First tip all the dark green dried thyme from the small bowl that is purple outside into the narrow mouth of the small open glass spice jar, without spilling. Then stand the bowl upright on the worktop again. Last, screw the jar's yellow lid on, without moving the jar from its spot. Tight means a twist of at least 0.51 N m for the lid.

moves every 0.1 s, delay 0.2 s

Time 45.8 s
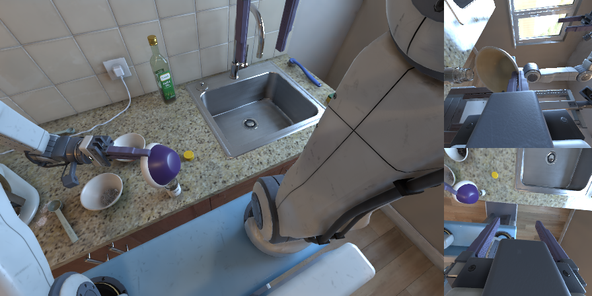C554 R516555341500600500590500544080e526505270 L453603316600505495505400500002e408535291

L488464540504511530500
L479478552505512533500
L472496560507513535500
L470511562508513535500
L469524563510514535500
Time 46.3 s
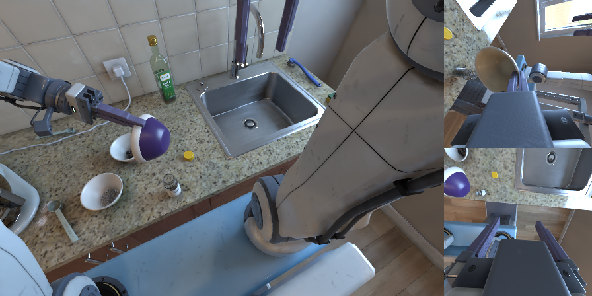C554 R516555341500600500590500544080e526505270 L451587328589543486542409493002e421520281

L468533562511514535500
L468541560513514535500
L467547559515514534500
L467552558517514533500
L467555556517514532500
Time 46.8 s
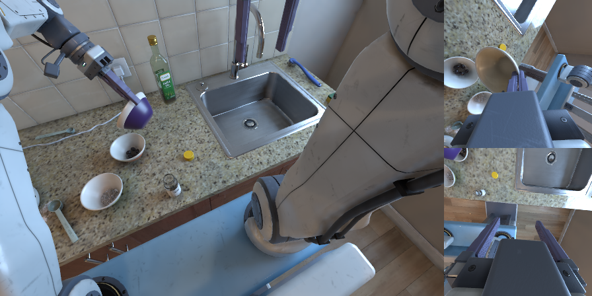C554 R516555341500600500590500544080e526505270 L438596353553582480577443471002e425532297

L468556553517514531500
L469555549517513529500
L472553544517512525500
L474550539516511522500
L477547534515510520500
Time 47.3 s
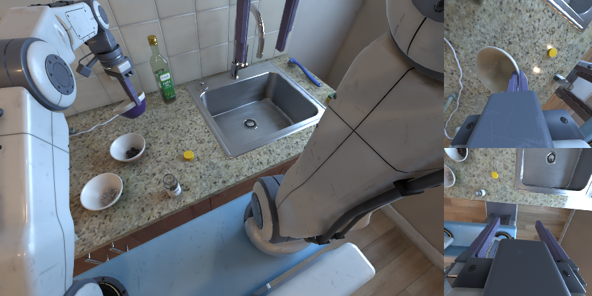C554 R516555341500600500590500544080e526505270 L426615374512599494585486449002e431544307

L479544530514510518500
L482541526513509515500
L484538523511508513500
L486535519509506510500
L489531516507504508500
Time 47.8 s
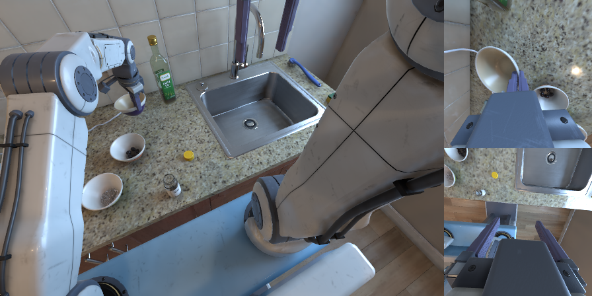C554 R516555341500600500590500544080e526505270 L415636391481596518574527438002e435550311

L491526513
L493521511
L494516510
L495512507
L497507504
